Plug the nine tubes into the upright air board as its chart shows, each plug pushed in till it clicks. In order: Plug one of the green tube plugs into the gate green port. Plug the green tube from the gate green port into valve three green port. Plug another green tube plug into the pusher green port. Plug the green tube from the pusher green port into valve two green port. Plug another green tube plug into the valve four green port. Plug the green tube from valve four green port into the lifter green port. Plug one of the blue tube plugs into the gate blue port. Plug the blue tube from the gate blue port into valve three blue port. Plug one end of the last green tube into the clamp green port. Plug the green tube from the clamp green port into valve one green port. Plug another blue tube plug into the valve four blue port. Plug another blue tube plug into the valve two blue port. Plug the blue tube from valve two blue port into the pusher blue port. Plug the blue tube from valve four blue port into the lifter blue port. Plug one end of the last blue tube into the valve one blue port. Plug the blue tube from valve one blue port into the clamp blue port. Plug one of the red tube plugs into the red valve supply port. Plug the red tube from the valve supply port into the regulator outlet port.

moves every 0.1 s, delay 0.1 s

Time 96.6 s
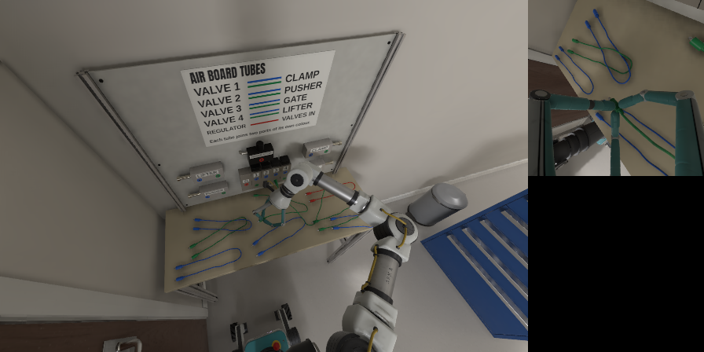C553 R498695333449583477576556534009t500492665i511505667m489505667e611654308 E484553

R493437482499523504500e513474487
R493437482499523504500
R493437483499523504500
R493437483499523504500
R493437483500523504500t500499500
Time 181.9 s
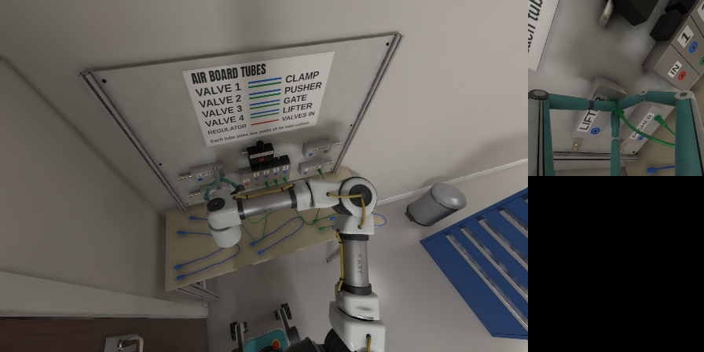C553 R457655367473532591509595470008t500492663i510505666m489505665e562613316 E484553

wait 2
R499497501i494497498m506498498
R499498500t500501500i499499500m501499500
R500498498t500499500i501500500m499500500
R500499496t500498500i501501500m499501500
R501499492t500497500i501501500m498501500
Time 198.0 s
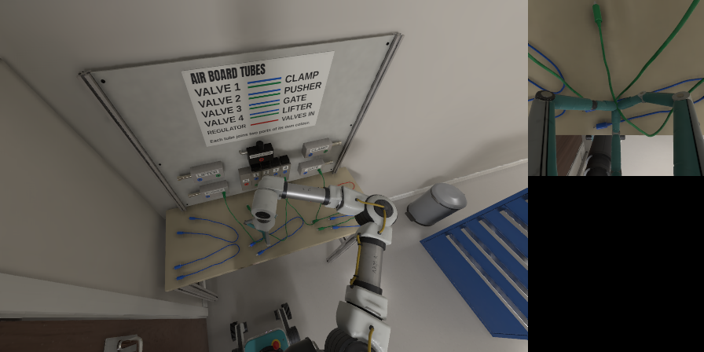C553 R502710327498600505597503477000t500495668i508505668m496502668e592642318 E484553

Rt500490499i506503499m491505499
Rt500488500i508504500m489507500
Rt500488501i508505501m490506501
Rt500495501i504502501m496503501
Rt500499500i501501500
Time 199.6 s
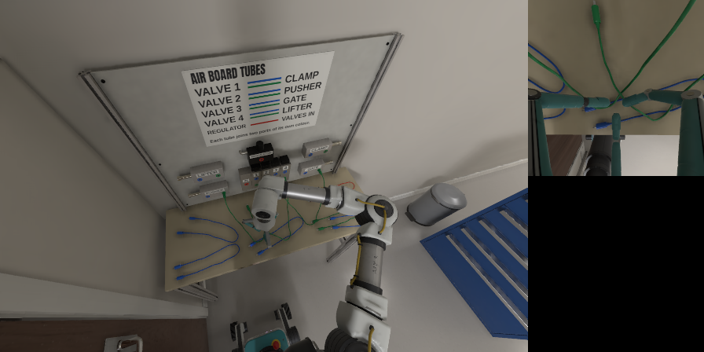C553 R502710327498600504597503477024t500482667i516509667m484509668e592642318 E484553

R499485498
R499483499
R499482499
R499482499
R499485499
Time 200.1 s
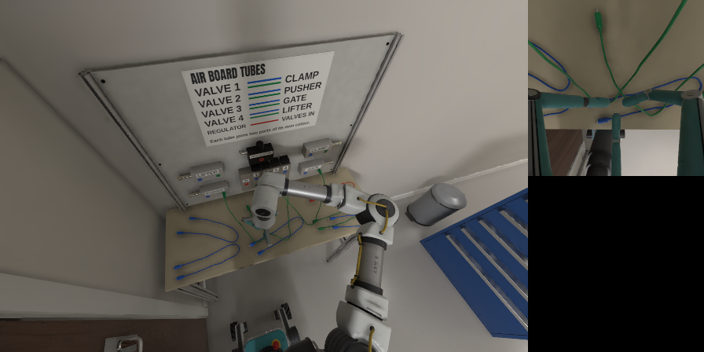C553 R502704326498600505597503477024t500482667i516509667m484509668e592640318 E484553

R499490499
hold
hold
hold
R494489508501504504500
R488480517502509508500
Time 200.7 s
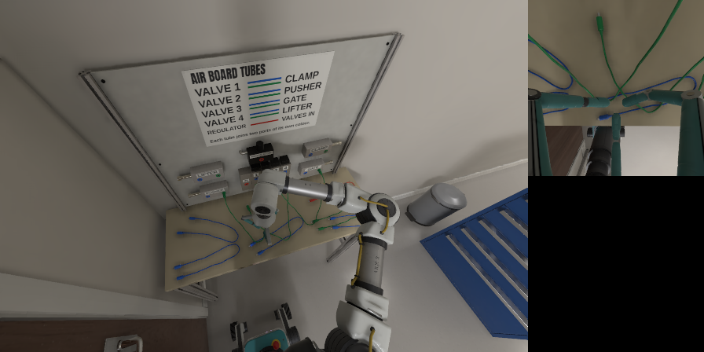C553 R502701327498600504597503477024t500482667i516509667m484509668e591639318 E484553

R484473525503512512500e506495496
R482471527504514513500e506494496
R482471528504514513500
R481472528505514513500
R481477528506514513500
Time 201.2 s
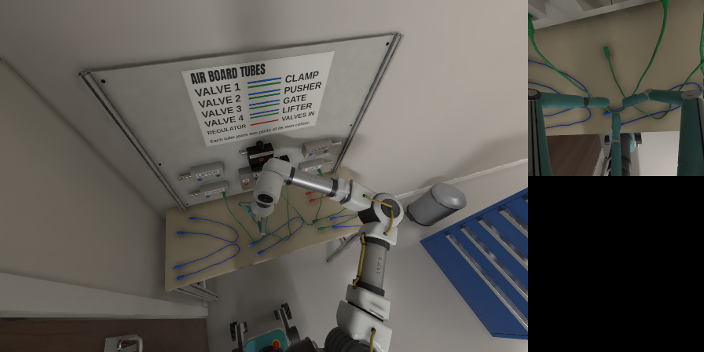C553 R495692336485598509591518463024t500482667i516509667m484509668e593636317 E484553

R481483528507514513500
R481492528507514513500
R480500529507515512500
R480505529508515512500
R480508528508515512500
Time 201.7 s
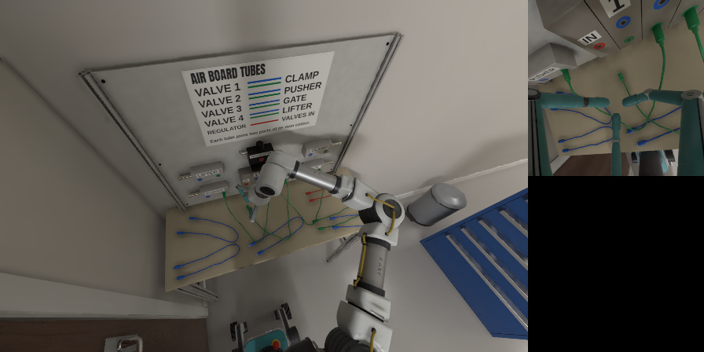C553 R487686349471593522577537448024t500482667i516509667m484509668e593637317 E484553

R481510525508513511500
R484513522508511509500e501507501
R488516516506508506500
R492518510504505504500
R496514504502503502500
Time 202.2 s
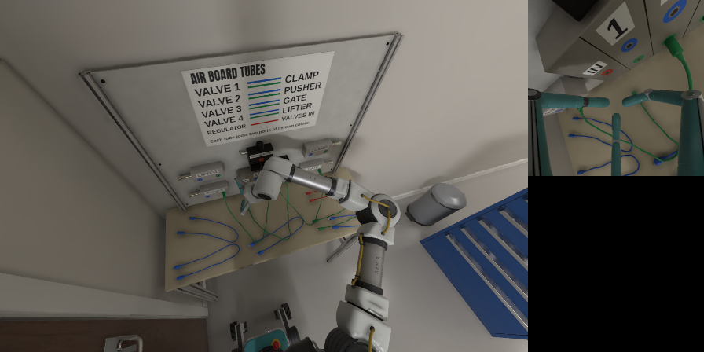C553 R479690361463585537561552440024t500482667i516509667m484509668e592640318 E484553

R498508501
hold
hold
hold
R498506498501503500500
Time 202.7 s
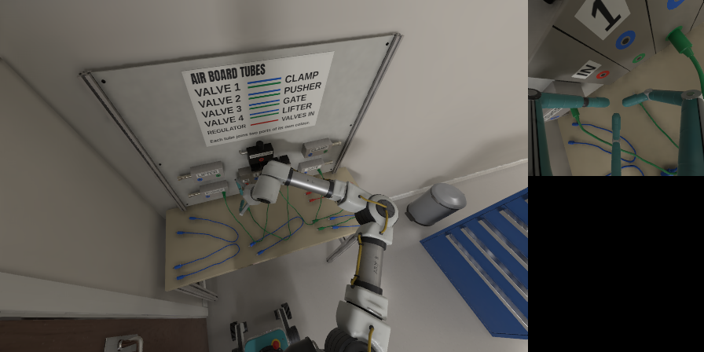C553 R478694363463584539558554439024t500482667i516509667m484509668e592641318 E484553

R497512497501506500500
R496518497501506500500
R498519498500505500500
R500520499
R503519499
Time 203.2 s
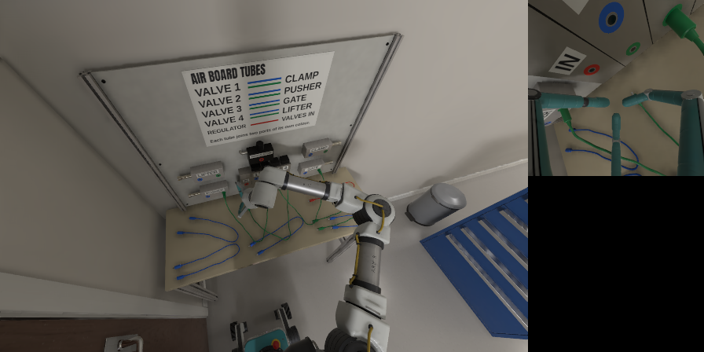C553 R478700362465584542554555436024t500482667i516509667m484509668e591643319 E484553

R504519500
R505518500
R504519500
R503519499
R503519497
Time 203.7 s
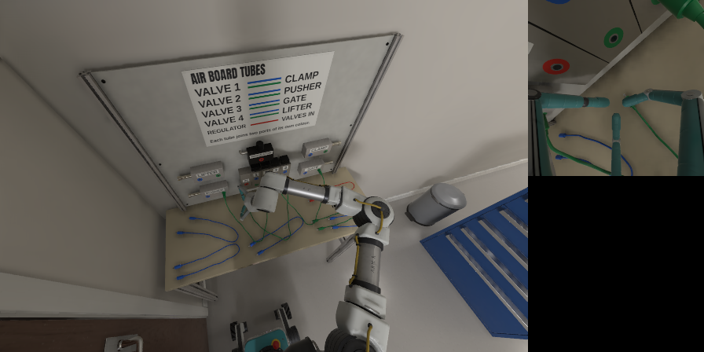C553 R479708363465584542554554436024t500482667i516509667m484509668e592646319 E484553

R502518495
R501512495
hold
hold
hold
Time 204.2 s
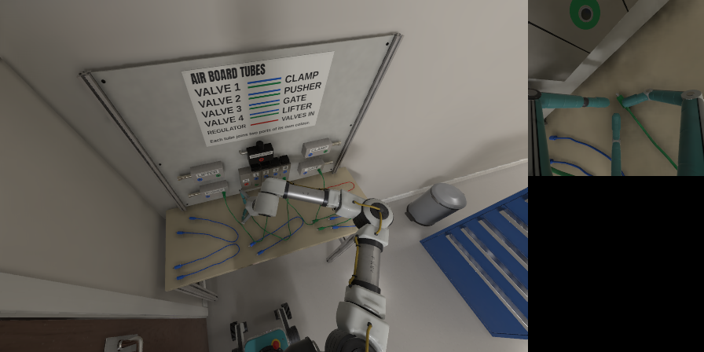C553 R480714362465584542554555436024t500482667i516509667m484509668e593650319 E484553

hold
R500502499500506500500
R501505500500513500500e493496503
R501507500500516500500
R501507500501515500500
R501508499501511500500
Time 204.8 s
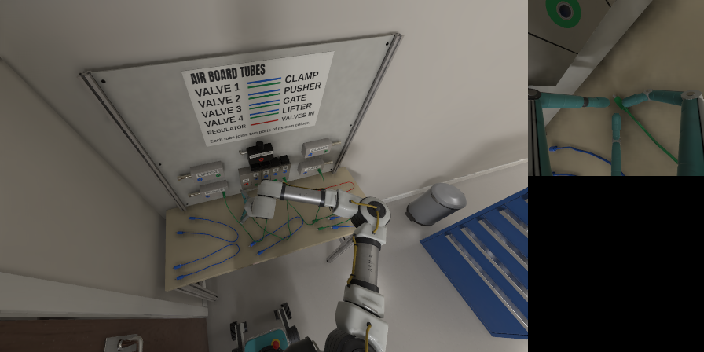C553 R481716362471584546545554429024t500482667i516509667m484509668e591649320 E484553

R501508500
R500507500500503500500
R499507499
R499505499
hold
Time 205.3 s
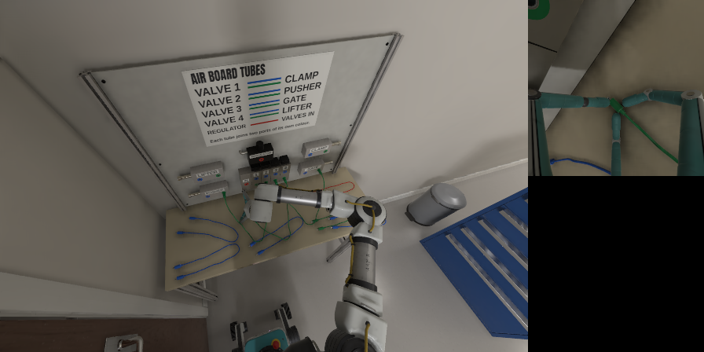C553 R482720363474584548539555426024t500482667i516509667m485509667e588650321 E484553

hold
Rm499501501
Ri499501501
Ri499501502
Rt500505500i496499501m504499501
Ri496499501
Rt500505500i496499501m504499501
Rt500505500i496499501m504498501
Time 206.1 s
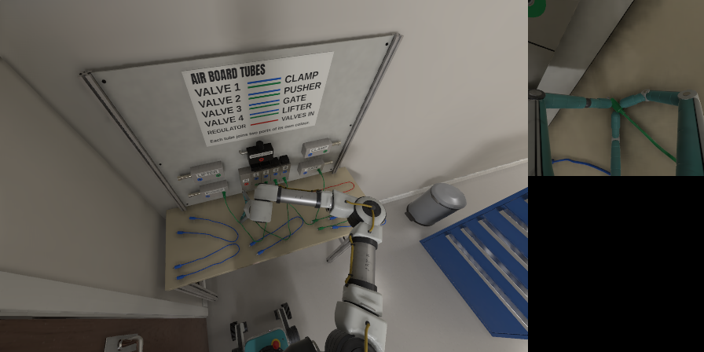C553 R482720363474584548539555426015t500486667i513506667m488506667e588650321 E484553

Rt500500501i496498500m504498500
Rt500501499i498500499m502500499
Rt500504497i495498496m505498496
Rm504499497
hold
Rt500502500i494498497m506498497
Rt500502500i493497496
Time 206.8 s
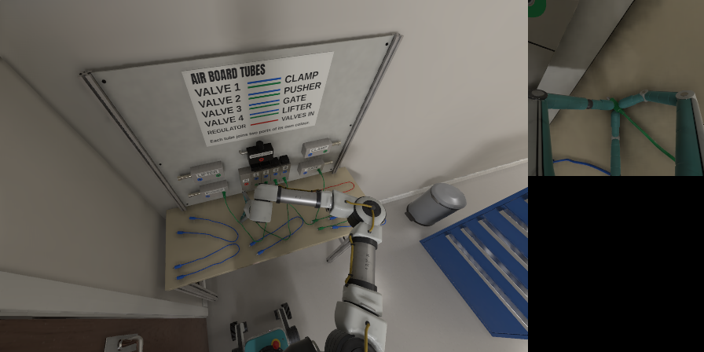C553 R482720363474584548539555426011t500490665i511505667m489505667e588650321 E484553

Rt500502500i492497496m508497496
hold
Rt500503499i491496495m509497495
Rt500504499i490496494m510497494
hold
hold
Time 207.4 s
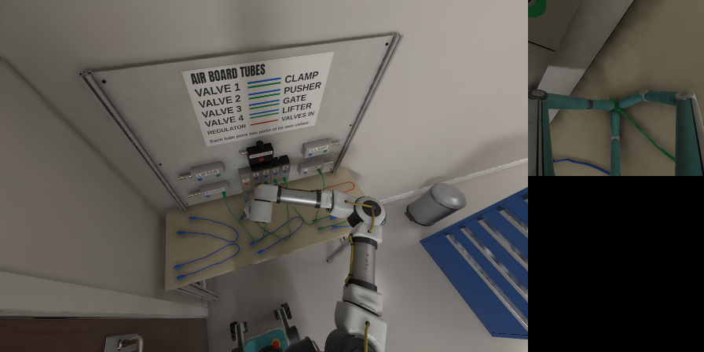C553 R482720363474584548539555426010t500490665i511505667m489505667e588650321 E484553

R500495499
R500490499
R499484499500498500500
R499481498500496500500t500501500i489497494m511497494
R499480498500490500500i488497494
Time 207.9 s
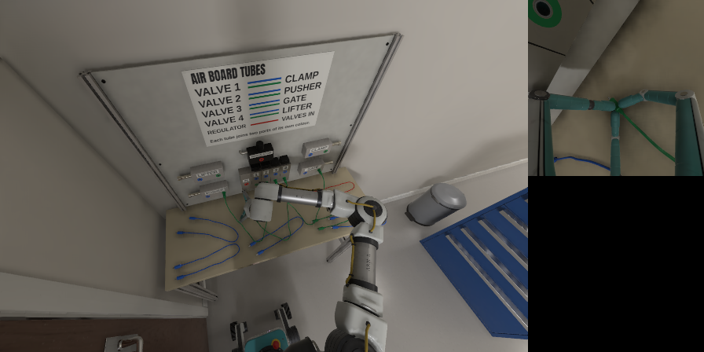C553 R482717363474584548540555426009t500492665i511504667m489505666e589649321 E484553

R500481499500485500500t500500501m511498494
R499481499500483500500i488498494
R497480498500485500500
R494478497500489500500
R493475497
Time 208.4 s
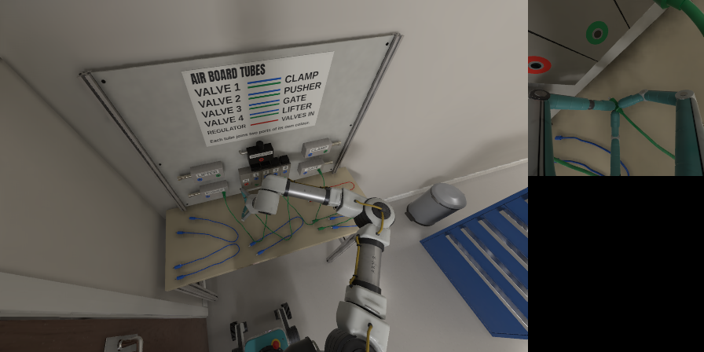C553 R481709362465584542553555435009t500492665i511504667m489505667e593648319 E484553

R493473497500497500500e497489500
R494471497e496487500
R497469498
R499467497t500500501m512499494
R499464495501501500500i488499493
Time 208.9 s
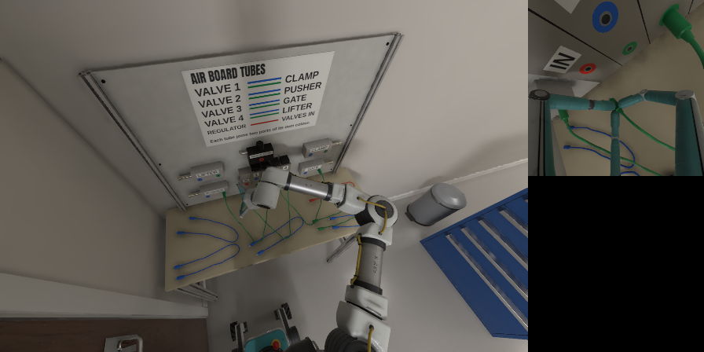C553 R479698361464584541556555437009t500492665i511504667m489505667e592643318 E484553

R498461491502502501500t500499501
R493457485504506503500
R488455478506510504500
R483454474508515505500e482468499
R479453471509517506500e474464499
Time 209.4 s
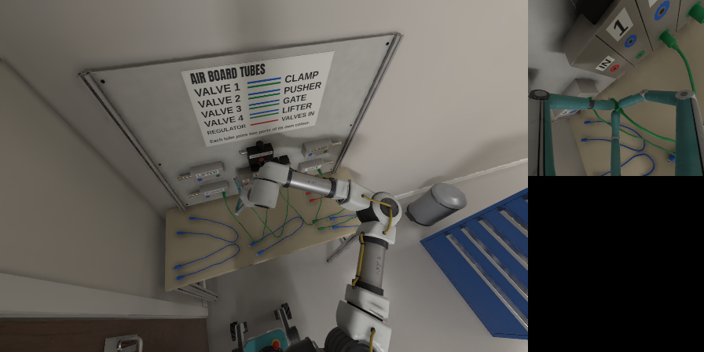C553 R476682357464581547549559436010t500491666i512505667m489505667e591636317 E484553

R475452472510518506500i487499493e465460499
R473452474510518505500e458460498
R471455479510517504500e455462497
R472459485509515504500e456466495
R475469497508512503500
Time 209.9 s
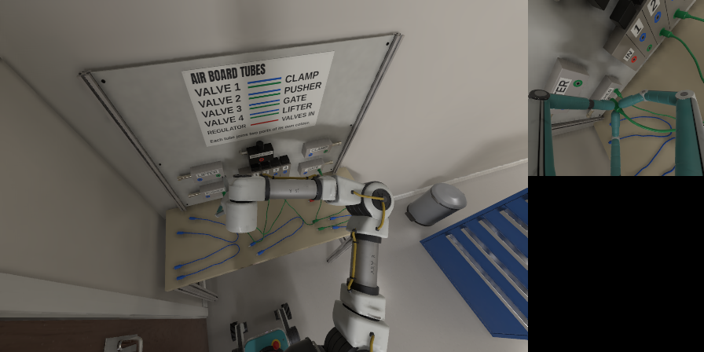C553 R467662348472570565528571435010t500491666i511505667m489505667e576619317 E484553

R479481509506508502500
R484494522
R487502530
R492503524
hold
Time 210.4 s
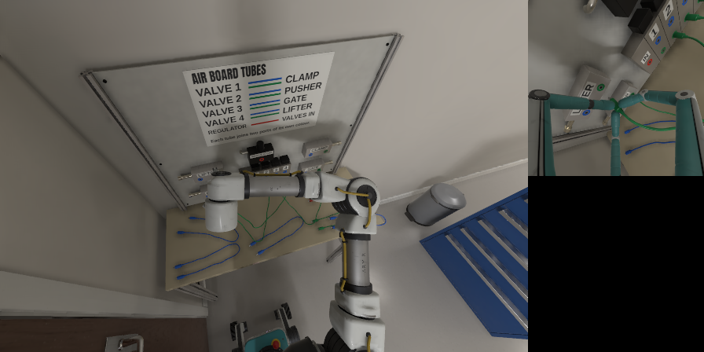C553 R460657356477566572521575438010t500491666i511505667m489505667e565614317 E484553

R498500503t500499501
hold
hold
hold
R498499502500501500500
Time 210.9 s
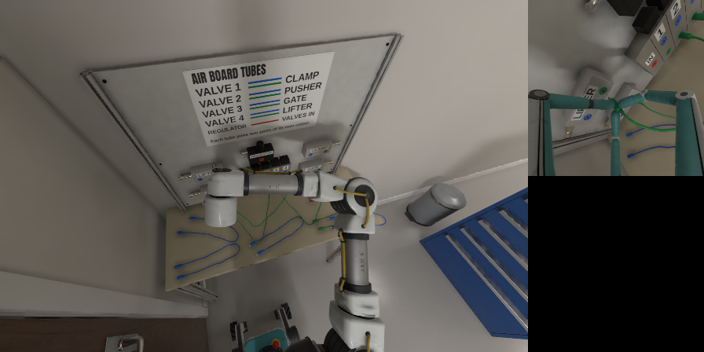C553 R460657358477565572521576438010t500490667i511505667m489505667e564615317 E484553

R497499506500503500500
R496500509500504500500
R495500510499504500500t500501500
R496500509
R497499507500501500500
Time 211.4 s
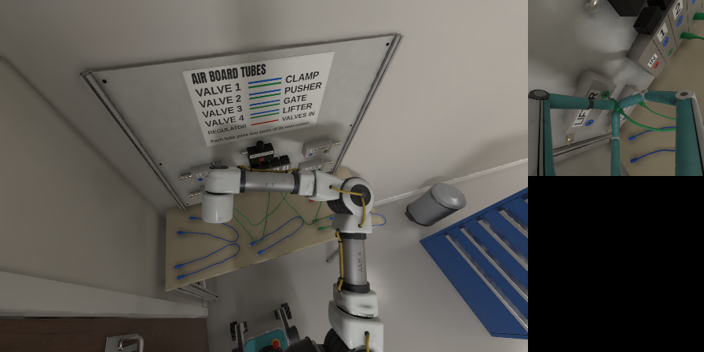C553 R459658361480566572518575437010t500490667i511505667m489505667e562615318 E484553

R497499505i487499494
R498498504502500500500t500500499
R498498503506500502500
R498497502511500503500
R498497502510500503500t500505496i491495495m509495495
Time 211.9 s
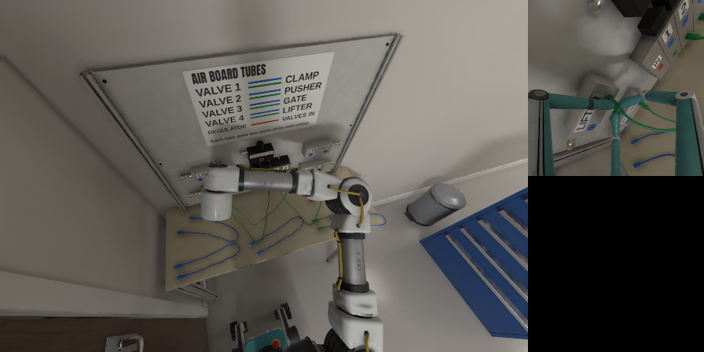C553 R458658364479563575517577439011t500490666i511506667m489506667e561616318 E484553

Ri491495495
hold
hold
R499498500t500501500
hold
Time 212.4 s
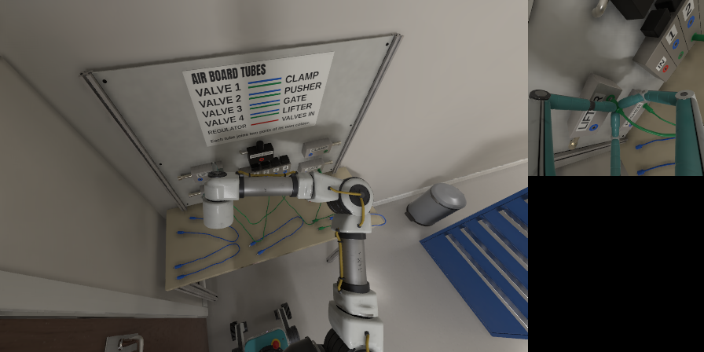C553 R458657364478558579515582445008t500494663i511505666m489505666e562616318 E484553

R499499499
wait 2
Ri490497495
Rm509497495
R499499499502500500500
R499499500506500501500
R499499501511500503500
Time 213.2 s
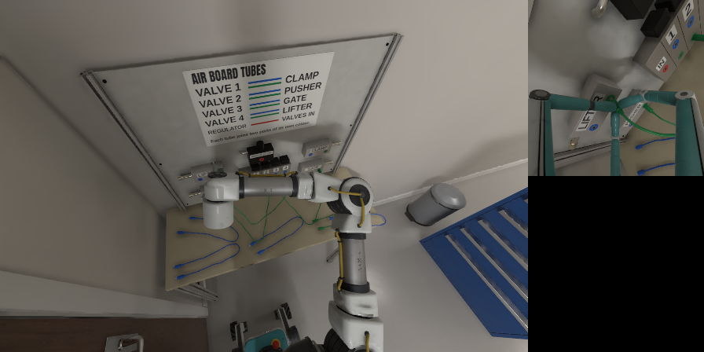C553 R458657364478557579515582445008t500494663i511505666m489505666e562616318 E484553

R499499501515500504500
R498499502517500504500
R498499502517500504500m510497496
R498499502515500504500
R498498502510500503500
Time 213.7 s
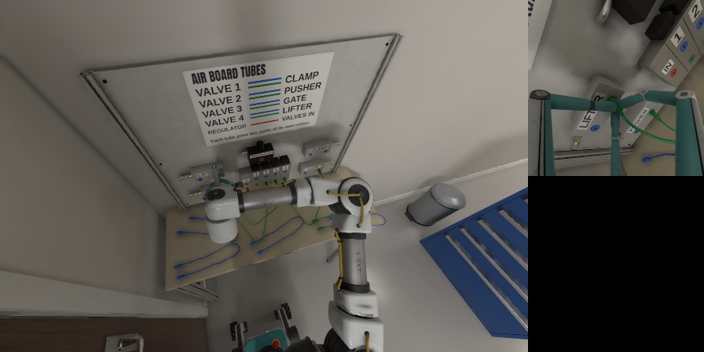C553 R457656365476540588511592462007t500494663i511505666m489505666e562616318 E484553

hold
hold
hold
hold
hold
R498498502
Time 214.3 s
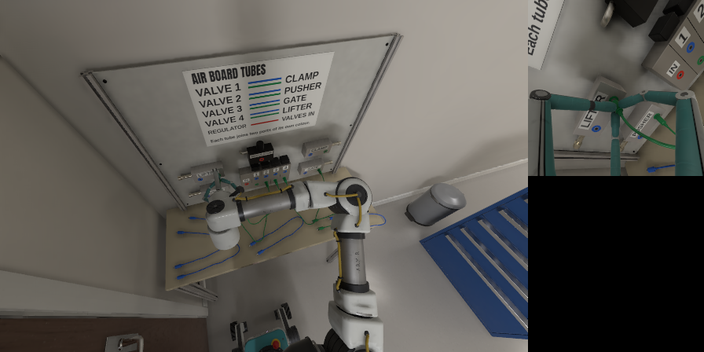C553 R457655366474532591509595470007t500494663i511505666m489505666e561617319 E484553

R498498503
hold
hold
Rt500500501
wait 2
Ri495498498m505499498
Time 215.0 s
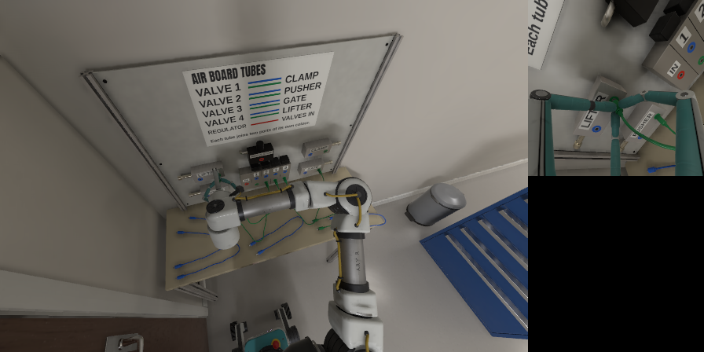C553 R457655366474532591509595470008t500494664i511505666m489505666e561617319 E484553

R499499501t500500499i499500500m501500500
R500499500t500499499i501500500m499500500
R500500498500499500500t500498500i501501500m498501500
R501501494t500497500i502501500m498501500
R502501491t500497500i502502500m498502500
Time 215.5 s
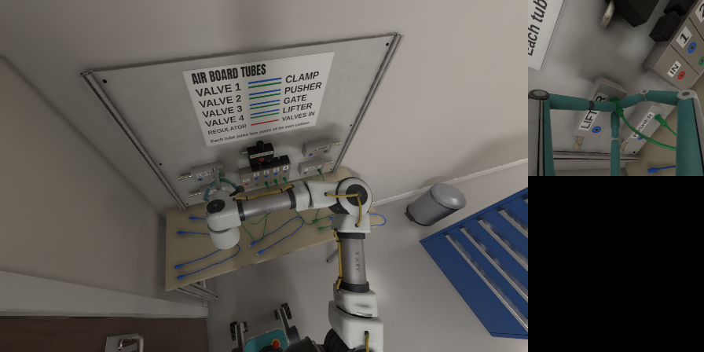C553 R457655366474531591509595470011t500493663i512506666m487506666e561617318 E484553

R503501489501499500500t500497500i503502500m498502500
R503501490t500495502i501501500
R502501492500499500500t500494503i501501501m499501501e503499499
Rt500495503
Rt500497502
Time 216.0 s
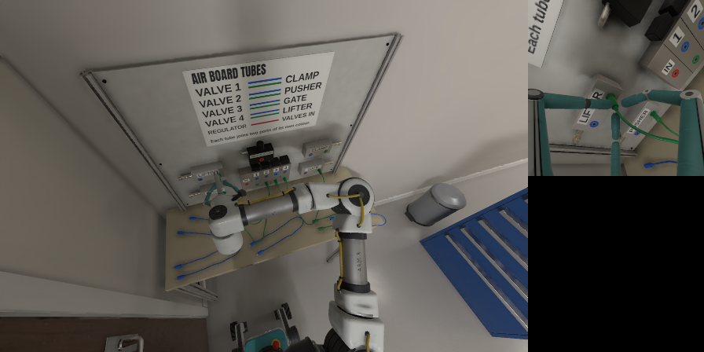C553 R458656362473531591509595470020t500485665i515508667m485508667e563616318 E484553

hold
Rt500499501
R499499499
Rt500504500i496498500m504498500
R498498498501500500500t500505500
Ri496498500m504498500
Rt500504500i496498500m504498500
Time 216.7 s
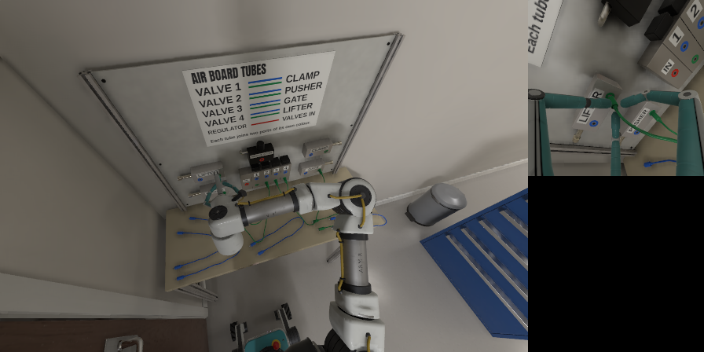C553 R458656362473531591509595470015t500487667i512507667m488507667e563616317 E484553

R499498498t500505500i496498500m504498500
Ri496498500m504498500
R499498500t500504500i496498500m504498500
R499497502t500502499i497498499m503498499
R498496505t500505497i494496496m506496496
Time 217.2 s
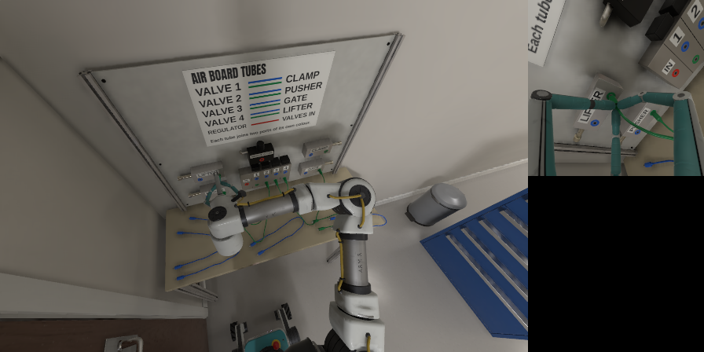C553 R458655362473531591509595471005t500492667i508505668m492505668e563615317 E484553

R498496507t500505497i493495496m507496496
R498497508i493495496m507496496
R497499509t500506497i492495496m508495496
R497500510i491495496m509495496
R497500511t500507497i490494496m510494496
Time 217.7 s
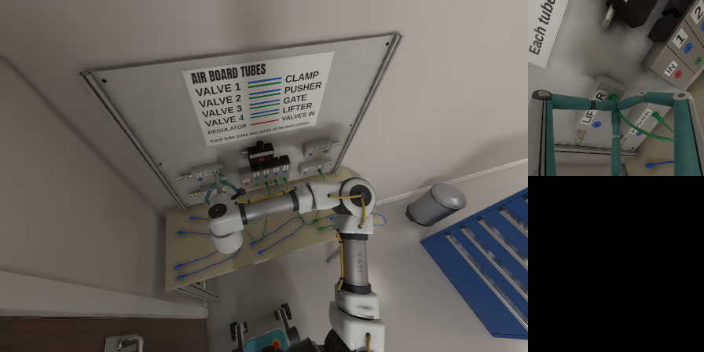C553 R458654363472531591509595471004t500494666i508505666m492505666e563616318 E484553

R497500511
Rt500508496i489493495m511493495
Ri488492494m512493494
Rt500508495i487492494m512492494
Rt500509495i487491493m513492493
hold
Rt500510495i486491493m514491493
R498500505t500504497i491494496m509494496
R499499503t500494500i501500499m498500499
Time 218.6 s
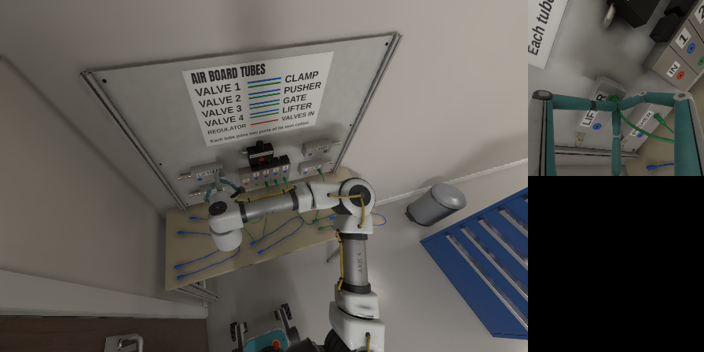C553 R457654365472530591509595471004t500494665i508506666m492505666e562616319 E484553

R499499501t500487502i508504502m491504502
R500498498t500486503i510506503m490506503
R501498494t500490502i511506504m490506503
R502498490t500497501i504502501m497502501
R504498485
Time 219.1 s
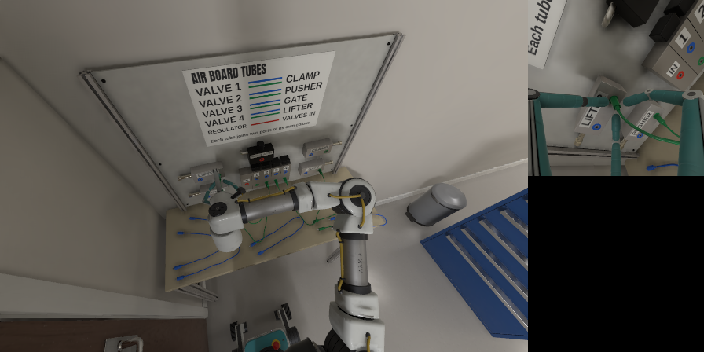C553 R458654364473531591509595471029t500479668i518511668m482511668e563616317 E484553

R505498480499500500500t500501500i499499500m501499500e503494497
R507494473496500499500
R509488467492500497500
R510482460486500496500
R512478457481500494500
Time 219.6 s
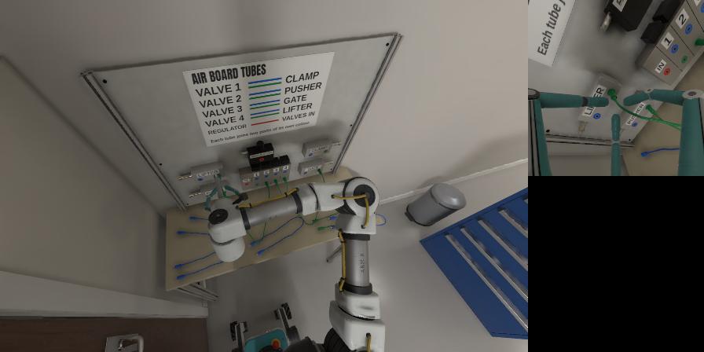C553 R461653355473536589511593466028t500480668i518510668m482510668e564613317 E484553

R518480458479499494500
R526486464479496493500
R539500475481493494500e548510496
R550512486483491494500e563520495
R558522493485489494500
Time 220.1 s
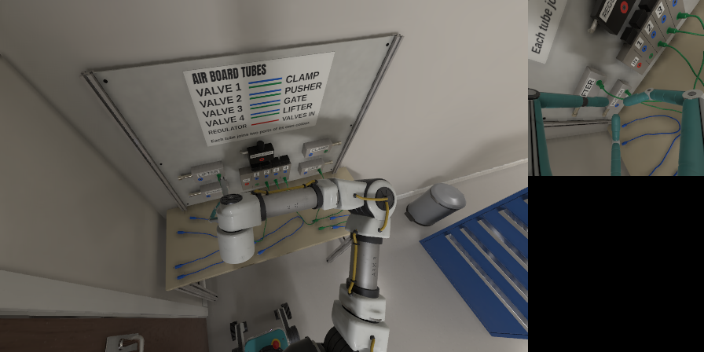C553 R472650340474561575521579443028t500480668i518510668m482510668e572610314 E484553

R562527497485488494500
R563530499486487494500
R564530500486487493500
R563530500487487493500
R563530500487487492500
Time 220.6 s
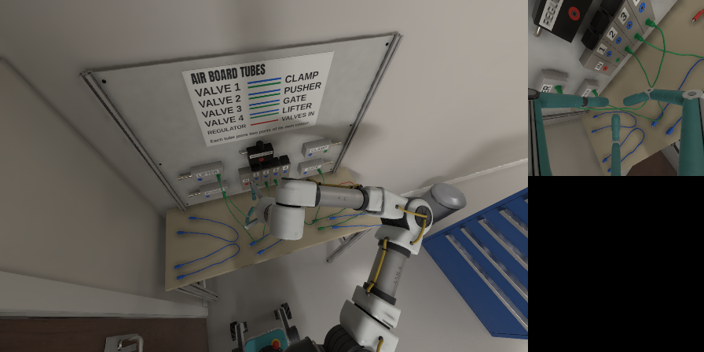C553 R497663338468577556538564433028t500480668i518510668m482510668e602625309 E484553

R563530500488487492500e557536464
R563530500488487491500
R563529500488487491500
R563530500488487490500
R563530500489488490500
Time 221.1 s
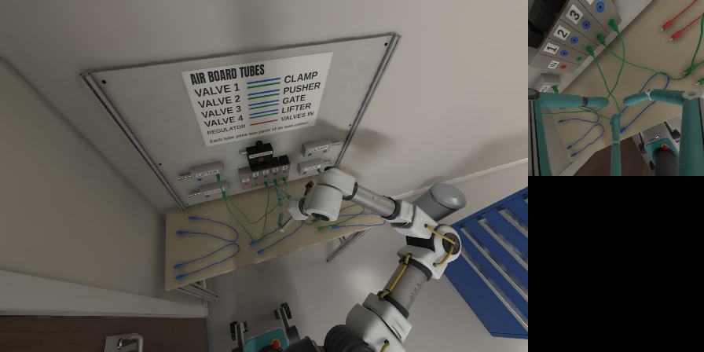C553 R522677338470588536557547433028t500480668i518510668m482510668e624640296 E484553

R563530500489488489500
R563529500490488489500
R562529500490487489500
R562529500491487489500
R562529500491487488500
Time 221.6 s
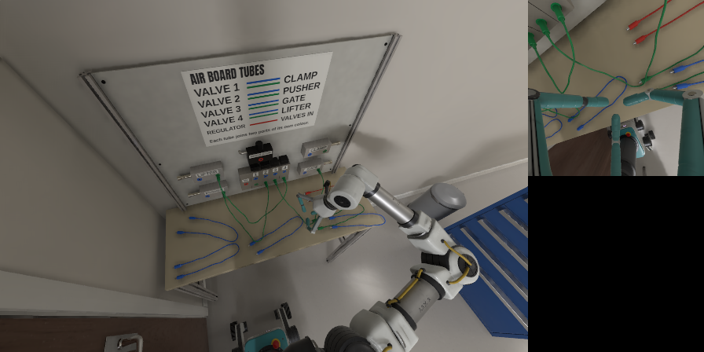C553 R549690338478596517574528439028t500480668i518510668m482510668e636649283 E484553

R562529499492487487500
R562529500492488487500
R563529500493488487500
R559527499493488488500
R542519499495491491500
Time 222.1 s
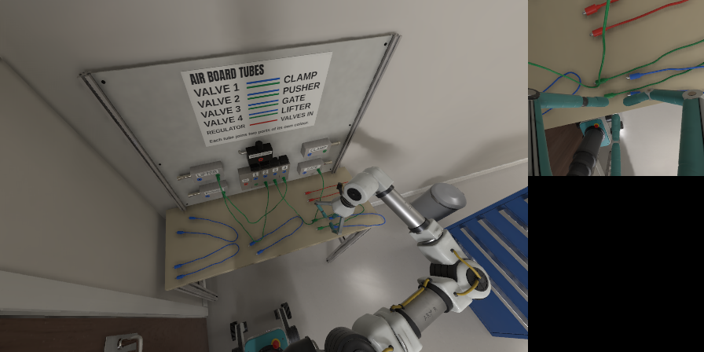C553 R576703338493600504587508452028t500480668i518510668m482510668e641653275 E484553

R523510499
hold
R501499499
hold
hold
